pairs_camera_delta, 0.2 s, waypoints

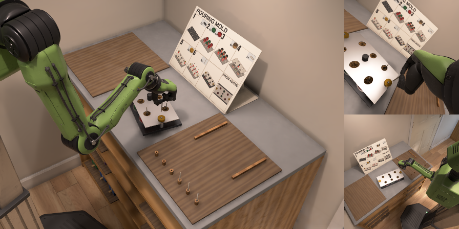R -32 -43 1452, -1 72 69, 78 -43 46, 0, tips 17 36 106, 19 52 108, 7 43 70, -10 41 62. Base. Camera 1120, 1 -72 -69

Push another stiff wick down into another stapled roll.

position x=-17 y=-71 z=+73 rotation rx=+0.4 ry=-9.9 rz=-9.4 grip=+1 thumb thumb_x=+0 thumb_y=+1 thumb_z=+0 index index_x=+0 index_y=+0 index_z=+0 middle middle_x=+0 middle_y=+0 middle_z=+0 ring ring_x=+0 ring_y=+0 ring_z=+0 | base forward=+0 left=+0 turn_left=-0.1
